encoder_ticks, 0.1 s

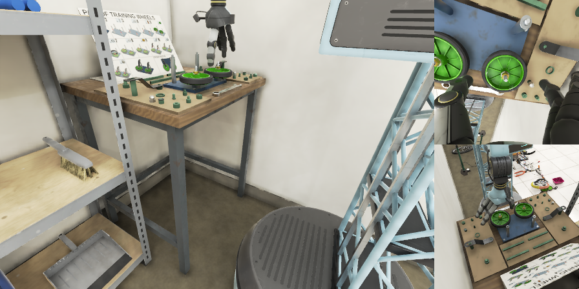R joints 28 33 7 117 -17 28 73, 595 -251 913, 1 -9 -100, 16 -98 9, 142, tips 0 -84 177, 30 125 157, 0 82 179, -30 125 157. Torso joints 530. Base. Camera 146 586 1012, 40 -78 -49, -88 -48 3
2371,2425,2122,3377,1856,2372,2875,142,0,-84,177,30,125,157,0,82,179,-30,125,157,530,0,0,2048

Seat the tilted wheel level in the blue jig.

2370,2429,2121,3377,1855,2369,2876,126,0,-75,176,30,125,156,0,72,178,-30,125,156,530,0,0,2048
